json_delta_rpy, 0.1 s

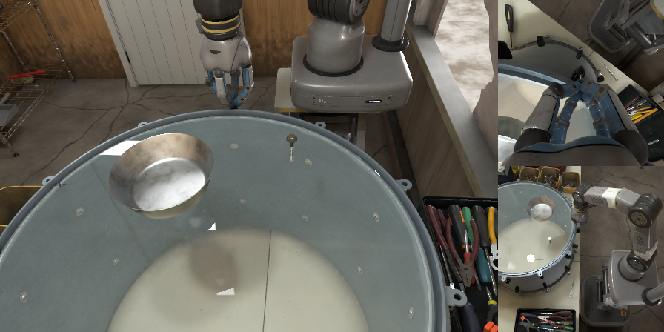R 301 -202 374, 0 0 -100, 18 98 0, 5, tips 0 -8 123, 7 0 123, 0 10 124, -7 0 123. Camera 822 -83 751, -68 -13 -72, -11 99 -8

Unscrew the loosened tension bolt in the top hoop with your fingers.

{"arm": {"position": {"x": 0.2, "y": -0.1, "z": 0.6}, "rotation": {"roll": -0.3, "pitch": -0.1, "yaw": 12.2}, "grip": 0.03, "index": {"index_x": 2.1, "index_y": 0.0, "index_z": 0.6}, "ring": {"ring_x": -2.0, "ring_y": 0.0, "ring_z": -0.5}}}
